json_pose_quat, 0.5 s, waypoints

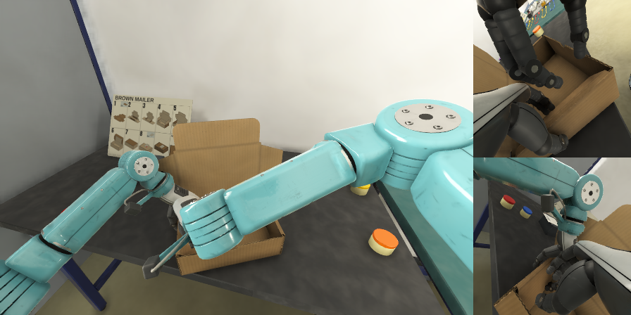R 484 68 931, 16 7 -98, 92 36 18, 36, tips 15 21 124, 21 73 125, 4 72 125. L 562 93 861, -1 13 -99, -11 98 14, 52, tips 16 -24 124, 21 -90 126, 5 -92 125. Base. Head -6 31. Camera 190 -10 1306, 85 -9 -52, -11 -99 0
{"right": {"position": [0.484, 0.068, 0.931], "rotation": [0.049, 0.561, 0.823, 0.074], "gripper": 0.036, "thumb": [0.015, 0.021, 0.124], "index": [0.021, 0.073, 0.125], "middle": [0.004, 0.072, 0.125]}, "left": {"position": [0.562, 0.093, 0.861], "rotation": [0.003, 0.057, -0.996, -0.068], "gripper": 0.052, "thumb": [0.016, -0.024, 0.124], "index": [0.021, -0.090, 0.126], "middle": [0.005, -0.092, 0.125]}, "base": [0.000, 0.000, 0.000], "head": [-0.107, 0.548]}

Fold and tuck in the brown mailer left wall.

{"left": {"gripper": 0.033, "thumb": [0.016, -0.031, 0.123], "index": [0.021, -0.083, 0.126], "middle": [0.005, -0.088, 0.125]}}
